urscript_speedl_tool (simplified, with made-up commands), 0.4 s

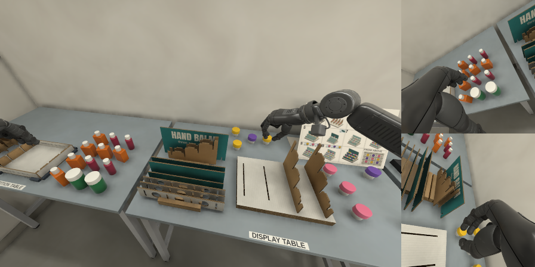R 263 368 446, -2 98 19, -81 -13 58, 12, tips 15 33 125, 24 60 125, 6 60 125, -10 40 66, -22 39 59. L -450 275 255, 0 100 1, 6 1 -100, 96, tips 15 12 123, 21 -106 124, 4 -106 125, -13 -107 122, -28 -104 102. Base. Head -3 39. Camera 1491, 0 62 78, 100 0 0

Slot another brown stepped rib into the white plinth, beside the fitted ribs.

right: speedl(in_tool([0.084, 0.263, -0.022, 0.07, -0.10, 0.66]), a=5)
right: rq_move(222)
right: set_thumb([0.000, 0.000, 0.000])
right: set_index([0.000, 0.000, 0.000])
right: set_middle([0.000, 0.000, 0.000])
right: set_ring([0.000, 0.000, 0.000])
right: set_little([0.000, 0.000, 0.000])
left: speedl(in_tool([-0.001, -0.001, 0.001, 0.00, 0.00, 0.00]), a=5)
left: rq_move(0)
left: set_thumb([0.000, 0.000, 0.000])
left: set_index([0.000, 0.000, 0.000])
left: set_middle([0.000, 0.000, 0.000])
left: set_ring([0.000, 0.000, 0.000])
left: set_little([0.000, 0.000, 0.000])
set_base([0.000, 0.000, 0.000])
set_head([0.00, 0.00])
